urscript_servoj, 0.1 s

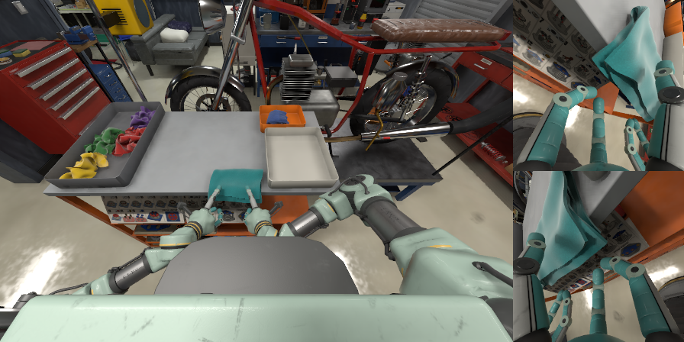R joints 57 15 -119 121 28 -111 -39, 400 18 858, 75 25 -62, -58 -20 -79, 59, tips 0 -89 144, 11 6 147, -10 6 147. L joints 0 42 -46 131 9 -69 -112, 397 160 858, 75 -23 -62, 59 -19 79, 61, tips 0 93 142, 10 -6 147, -10 -6 147. Torso joints 460. Base. Head 0 52. Camera 99 1 1489, 61 0 -79, 0 -100 0
servoj([1.0006, 0.2651, -2.0816, 2.1114, 0.4902, -1.9455, -0.6759]) # right
rq_move(149) # right
set_thumb([0.000, -0.089, 0.144]) # right
set_index([0.011, 0.006, 0.147]) # right
set_middle([-0.010, 0.006, 0.147]) # right
servoj([-0.0074, 0.7295, -0.8054, 2.2852, 0.1652, -1.2090, -1.9516]) # left
rq_move(145) # left
set_thumb([0.000, 0.093, 0.142]) # left
set_index([0.010, -0.006, 0.147]) # left
set_middle([-0.010, -0.006, 0.147]) # left
set_torso([0.460])
set_base([0.000, 0.000, 0.0000])
set_head([0.0000, 0.9067])

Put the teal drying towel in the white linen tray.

servoj([1.0491, 0.2585, -2.0899, 2.0507, 0.4775, -1.8384, -0.7018]) # right
rq_move(146) # right
set_thumb([0.000, -0.093, 0.142]) # right
set_index([0.010, 0.006, 0.147]) # right
servoj([0.0609, 0.7099, -0.8135, 2.2232, 0.2082, -1.1915, -1.9706]) # left
set_index([0.010, -0.005, 0.147]) # left
set_base([0.000, 0.000, 0.0001])
set_head([-0.0010, 0.9068])
